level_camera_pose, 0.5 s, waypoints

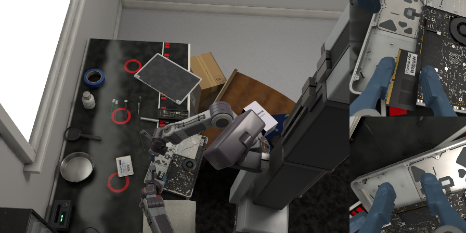R -33 1399 666, -15 99 1, 41 5 91, 30. L -9 1415 564, 23 66 72, 95 0 -30, 28. Base. Camera 1491, 4 85 53, 100 -4 0
R492850417485599501541505591030 L498854391523566572595500470028 B500500500

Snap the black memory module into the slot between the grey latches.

R513850435501600497575502566030 L512858400525561575595500469023
